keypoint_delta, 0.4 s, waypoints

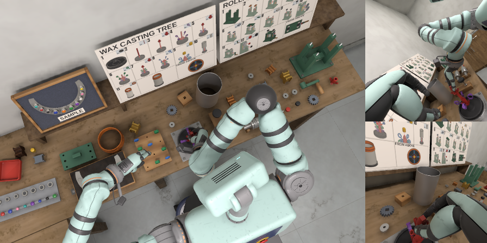R 34 1201 304, -44 84 31, 60 2 80, 5, tips 13 28 105, 13 54 105, 6 37 56. L -128 1085 189, 39 87 31, -59 50 -63, 18, tips 13 -18 105, 12 -60 105, 6 -37 62. Base. Camera 1337, 0 96 28, 100 0 0

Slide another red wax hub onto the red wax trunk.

R501530500503501505497501496t502507498i501493498m500500500 L500500500497502497503498502t500499500i500500500m500500500 B500500500
